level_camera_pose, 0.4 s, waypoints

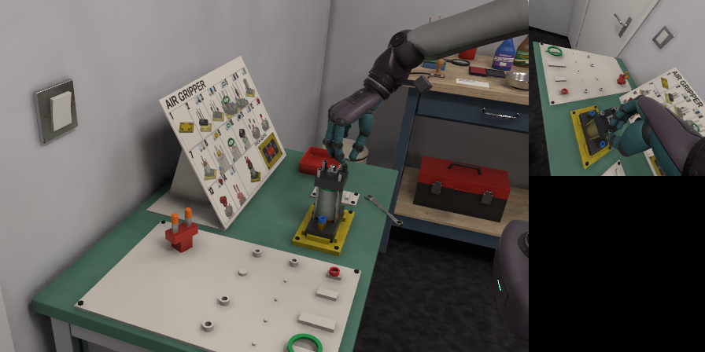R 194 419 932, 1 100 0, -94 1 -35, 13, tips 15 33 124, 23 61 126, 6 61 125, -10 40 66, -21 40 59. Base. Camera 588, 3 46 89, 100 -6 0
R549605483501600500406501465013t500500500i500500500m500500500r500500500l500500500 B500500500

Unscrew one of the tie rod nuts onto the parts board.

R549605483500600500406500535013t499501500m500499500 B500500499
